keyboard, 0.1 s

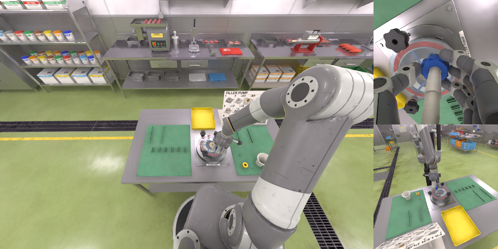R 225 776 397, -1 100 6, -47 5 -88, 47, tips 0 -37 175, 30 15 177, 0 34 178, -30 19 177. Base. Camera 910, 0 80 60, 100 0 0

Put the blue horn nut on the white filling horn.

> e7 x15
